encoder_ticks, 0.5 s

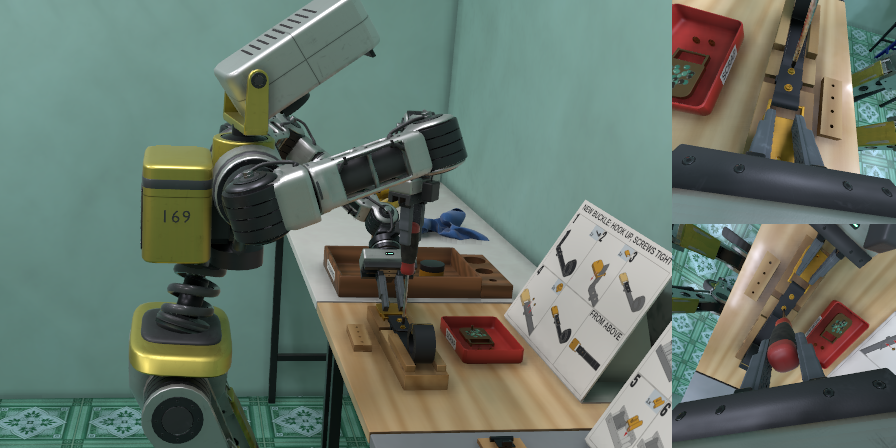R joints 109 -9 -97 78 -70 84 128, 371 128 1023, 0 0 -100, 68 73 0, 29. L joints 81 72 -115 103 -38 45 -97, 370 219 853, 1 -77 -64, -100 -1 0, 22. Torso joints 409. Base. Camera -74 -1634 1528, 16 95 -26, 99 -15 6
3286,1945,939,2936,1256,3005,3505,29,2974,2872,745,3220,1616,2560,948,22,409,0,0,2048

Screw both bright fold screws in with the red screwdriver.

3256,1936,984,2920,1214,3044,3005,18,2973,2870,744,3219,1615,2559,948,22,409,0,0,2048
